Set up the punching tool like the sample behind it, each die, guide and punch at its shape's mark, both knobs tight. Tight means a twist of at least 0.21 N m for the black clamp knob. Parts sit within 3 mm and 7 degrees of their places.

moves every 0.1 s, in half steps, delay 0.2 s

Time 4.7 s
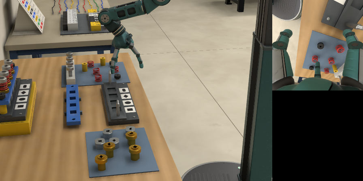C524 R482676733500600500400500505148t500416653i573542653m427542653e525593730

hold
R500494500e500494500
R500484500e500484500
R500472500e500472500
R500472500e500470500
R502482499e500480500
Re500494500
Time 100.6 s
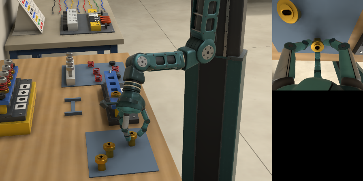C524 R493685586500600500533500594038t500473653i523513653m476514653e557626635

Rt500507498i493496497m507496497
Rt500511496i488493494m512493495
Rt500513495i485491493m515491493
R500496500
R500478500m514492494
R500452500
R499420498
R498396501
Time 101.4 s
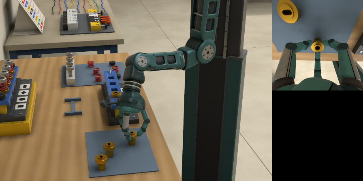C524 R493682586500600500533500594034t500475652i522513652m477513652e557626635

R496384511500502500500
R493390529
R485420565499504498500
R476454602500506497500
R472480621500506497500
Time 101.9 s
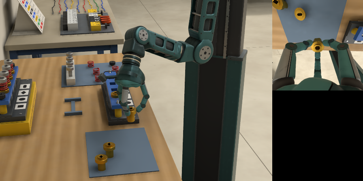C524 R492657590499600499534501594034t500475652i522513652m477513652e553626634

R470492625502506499500
R470498625503506500500
R471500624503506500500
R470498622500508500500
R471500624500508500500
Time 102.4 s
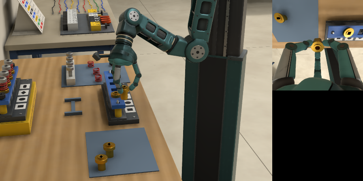C524 R485653620500600499539501592034t500475652i522513652m477513652e550625638

R470502625502506499500
R470506622503506500500
R472516613
R478530595503504500500
R487538559
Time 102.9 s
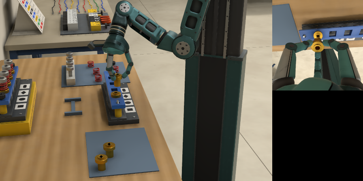C524 R478654651500600499545501589034t500475652i522513652m477513652e541623646

R494538526
R500528506
R500516500
R500506500
R500502500
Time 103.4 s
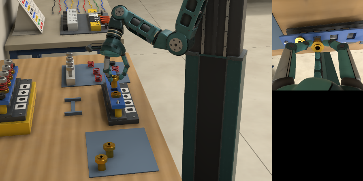C524 R475662662500600500546500589034t500475652i522513652m477513652e540623649

hold
hold
hold
hold
R502500499498498501500
R500504497
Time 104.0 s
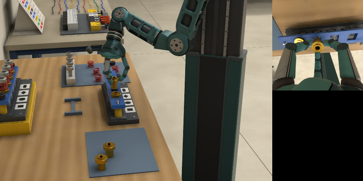C524 R475663661500600500546500589034t500475652i522513652m477513652e540623649

R502508499
R500508500
R500508500
R500510500
R500510500
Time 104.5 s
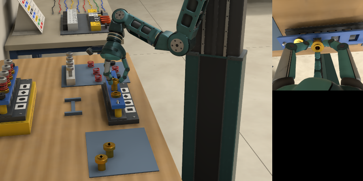C524 R475665661500600499545501589034t500475652i522513652m477513652e541623648

R500510500
R500508500
R502510499
R500510500
R500510500
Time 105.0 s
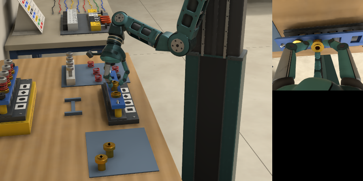C524 R475668661500600499545501589034t500475652i522513652m477513652e541623648

R500508500
R502508499
R500508500
R500510500
R500510500
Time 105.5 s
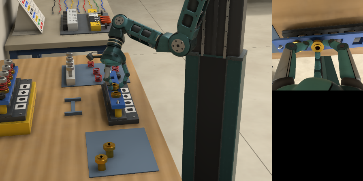C524 R475671661500600499545501589034t500475652i522513652m477513652e542623648

R502508499
R500498500
hold
hold
hold
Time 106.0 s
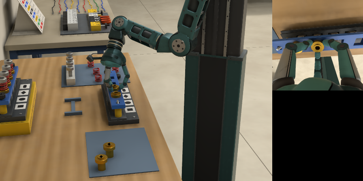C524 R475672661500600499545501589034t500475652i522513652m477513652e542623648

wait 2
Rt500510496i487493494m513492494
Rt500505499i494497498m506496498
R502496499t500499500i501500500m499500500
R502492499
R502474499t500499500i501501500m499501500
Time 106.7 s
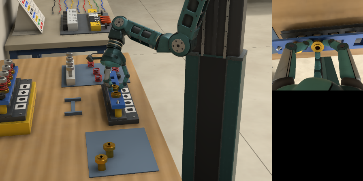C524 R475672661499600499545501589036t500474653i523513653m477514653e542623648

R499456490t500498500i501501500m498501500
R498446454t500496500i503502500m497502500
R496452415502502499500t500491500i508505500m492505500
R495470383502504499500t500491500
R494486369500504500500
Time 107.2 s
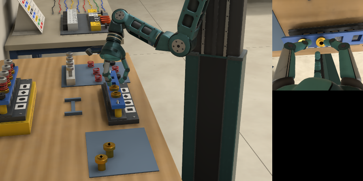C524 R475662653500600500545500589046t500468653i527515653m472516653e542624645

R495496365499504498500
R494498363497504500500i501501500
R494500363498504501500
R494502366498504501500
R493500365498506501500
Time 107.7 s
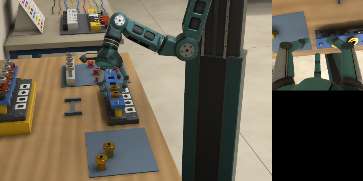C524 R474660622500600500548500588058t500462653i532518653m467519653e544624639

R493500365498506501500
R494500363498504501500
R494500363498504501500
R493500365498504501500
R491502366500504500500
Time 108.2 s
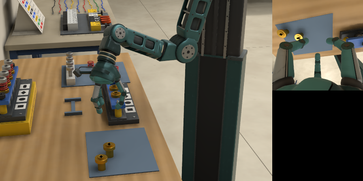C524 R472660584500600501552500585058t500462653i532519653m467519653e538622627

R494508366499504498500
R493522372497504500500
R495552405
R496578443
R499580477
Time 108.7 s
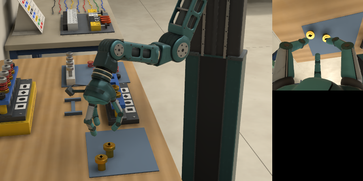C524 R471665552501600500555499584058t500462653i532519653m467519653e529615610

R498560494
R497536503
R498518504
hold
hold
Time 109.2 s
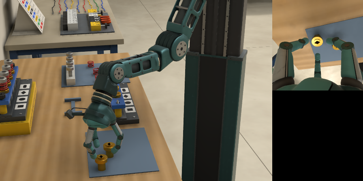C524 R470678549501600500555500584058t500462653i532519653m467519653e528614608

hold
R497514500501500502500t500504500i497498500m503498500
R496526498t500506500i495497500m505497500
R497532497t500506500i495497500
R499528498t500505500i496498500m505497500
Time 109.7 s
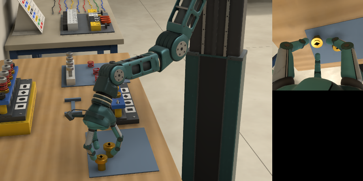C524 R470681549500600500555500584052t500466653i530517653m470517653e528613608

R500516500t500504499i495497499m505497499
Rt500501500i498499500m502499500
R500500500
hold
hold
Rt500504500i497498500m503498500
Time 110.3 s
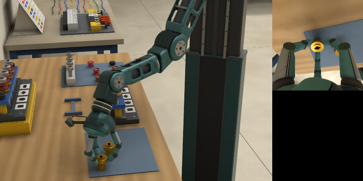C524 R470685549500600500555500584042t500470653i525514653m475515653e527613607

Rt500506500i495497500m505497500
Rt500506500i495497500
Rt500502499i499499499m501499499
Rt500506497i494496497m507496497
Rt500510496i488493495m512493495
R500496500t500513495i485491493m515491493
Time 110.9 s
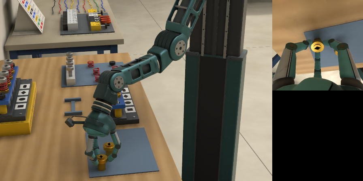C524 R470685549500600500555500584037t500473653i523513653m476514653e527613607

R500474500
R500444500
R499410498
R500386503
R501380523
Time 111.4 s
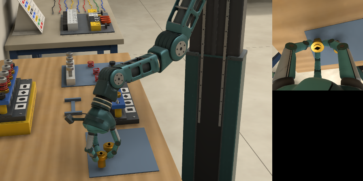C524 R470678549500600500555500584034t500474653i521512652m477513652e529614608

R500392550
R501428588
R503462618
R506488637500502497500
R503494639
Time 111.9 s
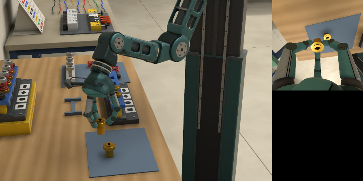C524 R470654561499600500555501584034t500474653i521512652m477513652e531618616

R502498638
R503500636
R503500636
R503500636
R503500636
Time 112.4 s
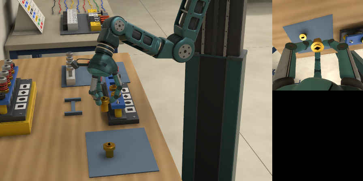C524 R471653596500600499556501583034t500474653i521512652m477513652e539623631

R504500638502502499500
R503498636
R502498638
R502500638
R502500638
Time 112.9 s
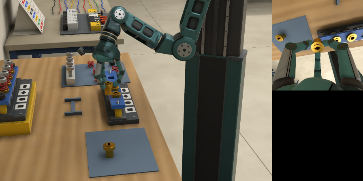C524 R472653627500600499556501583034t500474653i521512652m477513652e541624639

R503500636
R502502635
R502514626
R502528611
R503540571
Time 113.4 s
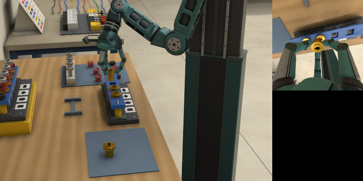C524 R472654665500600499556501583034t500474653i521512652m477513652e536621653

R502542533
R501532507
R500518500
R500506500
R500502500
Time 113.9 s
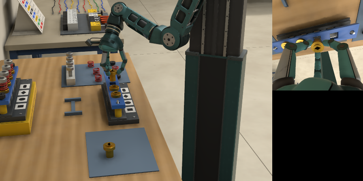C524 R473663678500600499556500583034t500474653i521512652m477513652e535620656

hold
hold
hold
hold
R502500499501502502500
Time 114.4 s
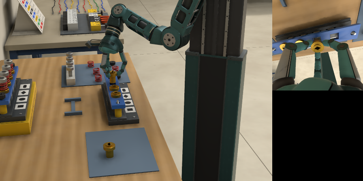C524 R473664678500600500556500583034t500474653i521512652m477513652e535620656

R502502499500502503500
R502504499
R500506500
R500510500
R500510500
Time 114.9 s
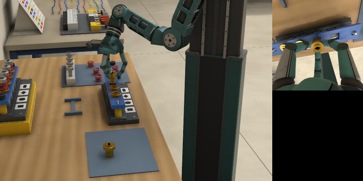C524 R473664678499600500557501582034t500474653i521512652m477513652e536620655

R500508500
R500508500
R502510499
R502510499
R500510500
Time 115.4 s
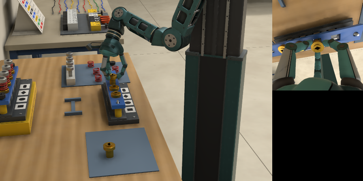C524 R473667678499600500557501582034t500474653i521512652m477513652e537621655

R500508500
R500508500
R502508499
R500510500
R500510500
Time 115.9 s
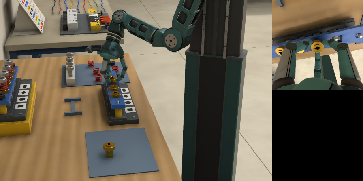C524 R473670678499600500557501582034t500474653i521512652m477513652e537621655

R500508500
R502508499
hold
R500498500
Ri486492494m513491494
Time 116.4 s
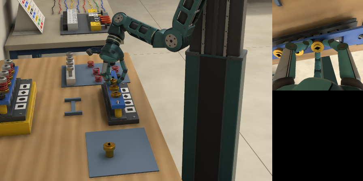C524 R473672678499600500557501582034t500474653i521512652m478513652e537621655

hold
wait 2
Rm513491494
Rt500511495i487492494m513491494
Rt500506498i494496498m506496498
Rt500499500i500500501m500500501
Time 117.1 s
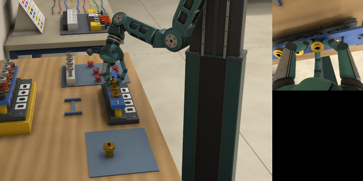C524 R473672678499600500557501582034t500474653i521512652m478513652e537621655

Ri501500500m499500500
R502496499t500499500i501501500m499501500
R502484499t500498500i502501499m498501499
R500464497t500497499i503502499m497501499
R499450472t500492500i508505500m493504500
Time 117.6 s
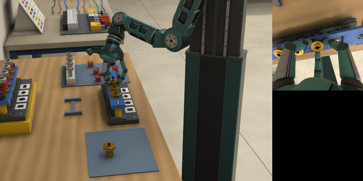C524 R473671678499600500557501582039t500472653i523514653m476514653e537621655

R503448432t500492500i508505500m493504500
R503460395
R504478376
R502492367
R502500367500498500500
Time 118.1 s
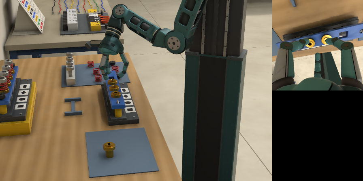C524 R473660663499600500557501582057t500463653i532518653m468518652e541623647

R502500367
R504500368
R504500368
R502500367499498498500
R502500367
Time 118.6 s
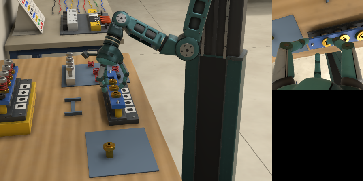C524 R474660629499600501556500583058t500463653i532519652m468519652e546625638

R501500365
R502500367
R504500368
R504506368
R502516370
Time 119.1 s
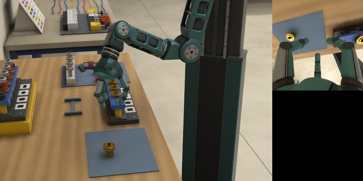C524 R475660594500600501556499583058t500463653i532519652m468519652e542623630

R502540394498498501500
R501570431
R501580467
R499568490
R498544501
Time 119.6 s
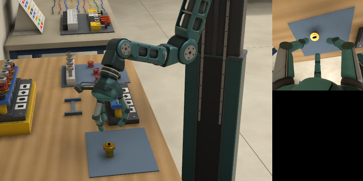C524 R476671568500600501555499584058t500463653i532519652m468519652e538621621

R500524503
R498510501
hold
hold
R501502502t500501500
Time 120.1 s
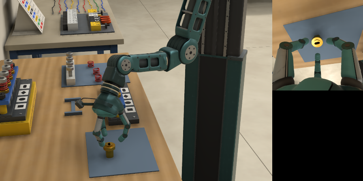C524 R476679568500600501555500584058t500463653i532519652m468519652e539621621

R498512501t500505500i496497500m504498500
R497522500497500500500
R497528497t500505500i496497500m504498500
R499528498t500504500i496498500m504498500
R500518500t500503499i497498499m503498499
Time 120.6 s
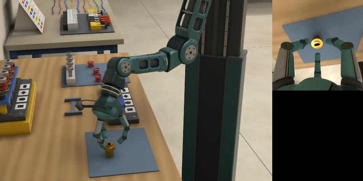C524 R475682568500600499555501584050t500467653i529517652m471517652e538621621

R500506500t500506498i492495498m507496498
Rt500501500i499499500m501500500
Rt500504499i496497499m504498499
Rt500499500i500500501m500500501
Rt500504499i494497498m505497498
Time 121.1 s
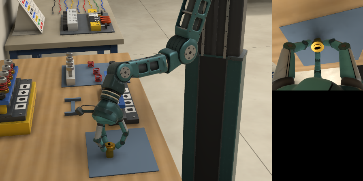C524 R475685568500600499555501584038t500472652i523513652m476514652e538621621

Rt500508498i490494496m510494496
Rt500509497i488493495m512493495
R500496500
R500474500
R500446500
R499412498
R500390503
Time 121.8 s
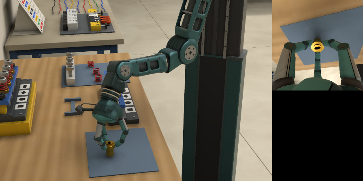C524 R475680568500600499555501584035t500474652i521512651m477513651e539621622

R497382521502502499500
R498392547
R496426585
R496460616
R496486634502502499500
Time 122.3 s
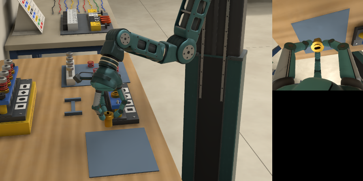C524 R475655576500600499556501583035t500474652i521512651m477513651e537621623

R497494636
R497500636503502500500
R496500634503502500500
R495500633502502499500
R493500634502502499500
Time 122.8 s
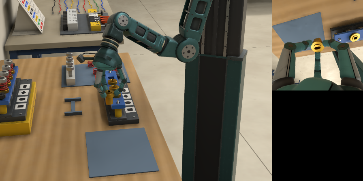C524 R474653610499600500557501582035t500474652i521512651m477513651e543624635

R493498634502504499500
R493498634
R496498634
R496500634503502500500
R495498633
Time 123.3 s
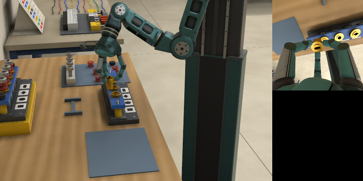C524 R472653644500600499559500581035t500474652i521512651m477513651e540623644

R495498633502502499500
R496500634502502499500
R495504633
R496514622503502500500
R496526606
